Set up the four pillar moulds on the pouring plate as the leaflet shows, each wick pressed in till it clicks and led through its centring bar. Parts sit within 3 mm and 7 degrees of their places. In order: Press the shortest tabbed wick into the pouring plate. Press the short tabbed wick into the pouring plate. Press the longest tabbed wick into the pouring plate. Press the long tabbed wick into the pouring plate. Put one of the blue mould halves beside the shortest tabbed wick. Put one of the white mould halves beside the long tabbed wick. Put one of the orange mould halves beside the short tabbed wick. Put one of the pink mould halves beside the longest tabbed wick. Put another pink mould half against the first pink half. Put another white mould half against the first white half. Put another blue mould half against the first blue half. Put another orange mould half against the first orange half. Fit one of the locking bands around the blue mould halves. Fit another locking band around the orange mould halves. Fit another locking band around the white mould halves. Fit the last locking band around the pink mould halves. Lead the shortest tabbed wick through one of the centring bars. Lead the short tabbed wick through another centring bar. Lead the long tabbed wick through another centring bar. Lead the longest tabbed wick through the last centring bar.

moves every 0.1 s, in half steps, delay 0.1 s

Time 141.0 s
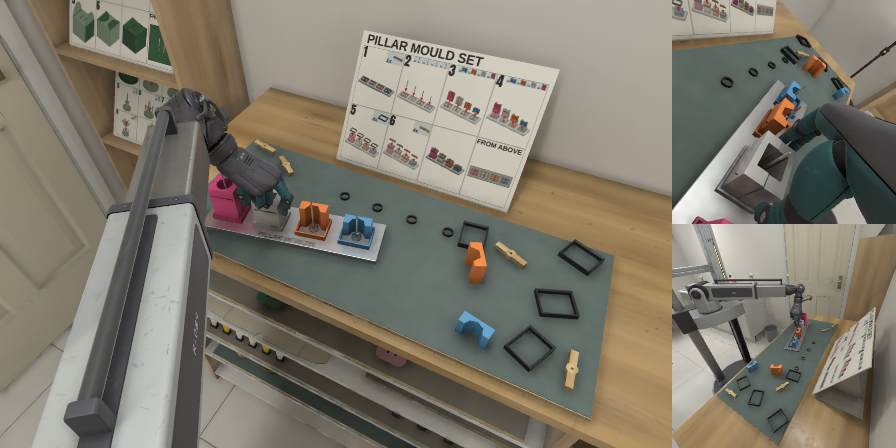C548 R461657408500600500596500474068t514505622i524588623m506588623r492529570l482531562e438605387

Rl500501506
R502496501r500502505l500502506
R503478499r500501503l500501503
R507456499500498500500l500501502
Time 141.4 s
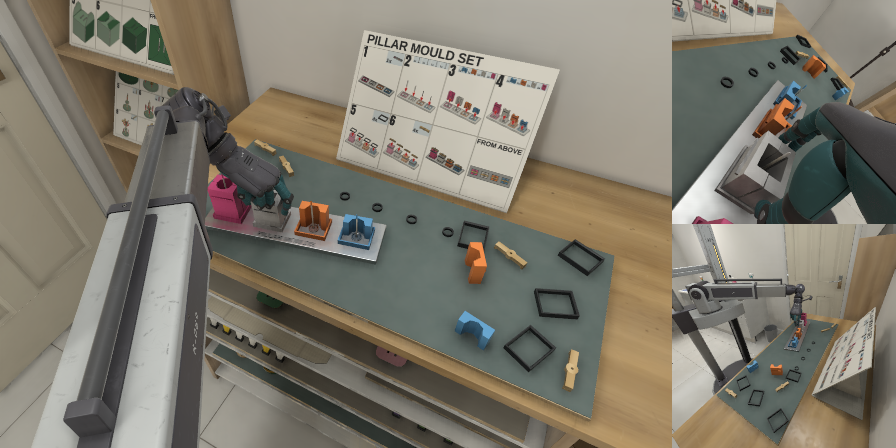C548 R461655408500600500596500474066t515507622i524588623m506588623r491531577l482532569e438603387

R527432501500484500500l500500502
R554420503500466500500t500499500i500501500
R585434500500444500500
R608458497501428498500
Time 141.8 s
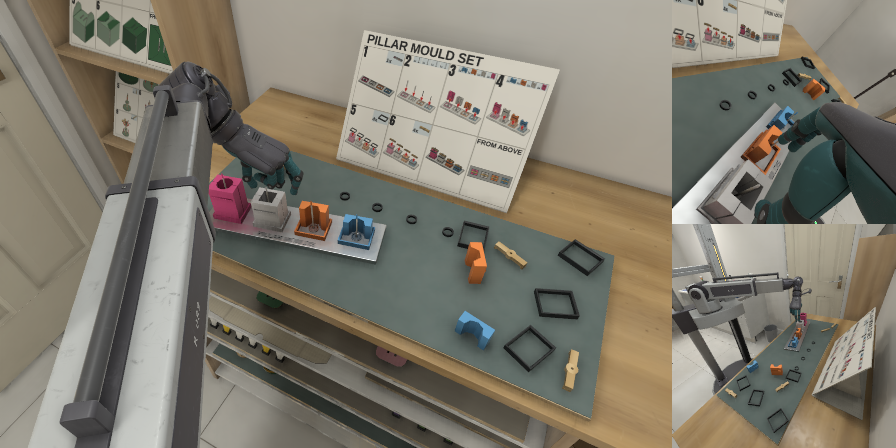C548 R470641408500600500600500496067t515507622i524588623m506589623r491531578l481532570e446591381

R621478490503418499500
R624492485503416499500
R624502476503416499500
R622506468504418498500
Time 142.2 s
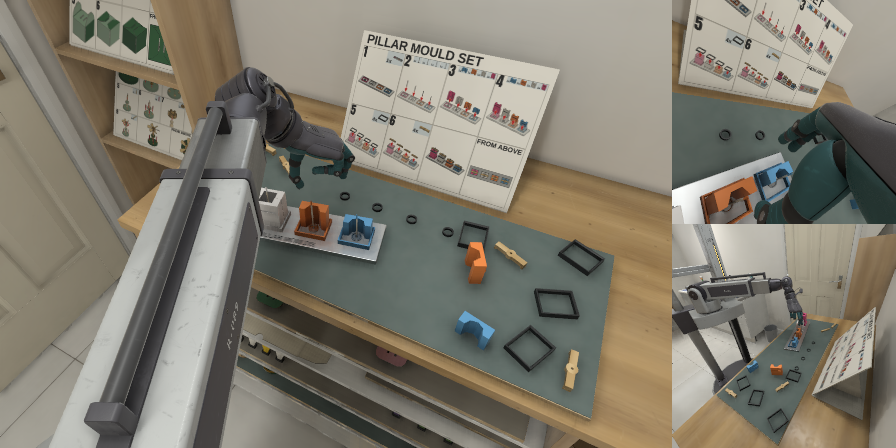C548 R495639406500600500585500553067t515506622i524588623m506589623r491531578l481532571e472589363

R619506457504420498500
R617508447502422497500
R612508437502424497500
R607508430501424498500
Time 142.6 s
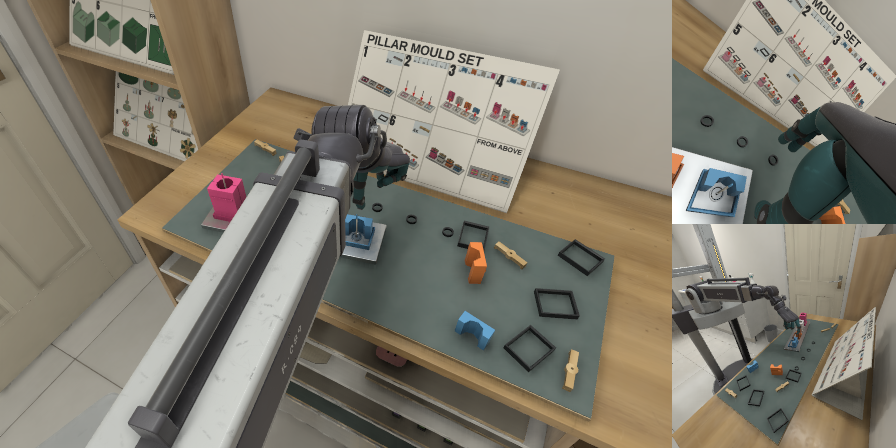C548 R519640395501600501543499590067t515506622i524588623m506589623r491531578l481532571e500591345

R598508420501424498500
R591508414500424500500
R583508407498426499500
R577508401498426499500
